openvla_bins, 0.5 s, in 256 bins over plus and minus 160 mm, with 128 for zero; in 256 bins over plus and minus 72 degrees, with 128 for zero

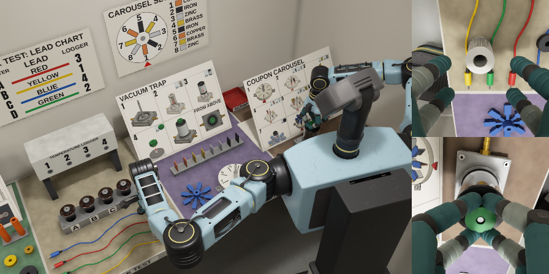R 412 -52 1686, 6 70 71, 63 53 -57, 0, tips 19 -6 130, 19 9 130, -19 7 130, -19 -7 130. L -175 254 1432, 5 70 71, -49 -61 63, 55, tips 19 36 131, 19 -35 131, -19 -35 131, -19 36 131. Base. Camera 1315, -5 -70 -71

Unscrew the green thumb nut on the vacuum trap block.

128 128 127 129 142 142 45 128 113 131 128 147 134 128 147 133 128 110 133 128 128 128 128 128 128 127 128 128 128 128 128 128 128 128 128 128 128 128 128 128 128
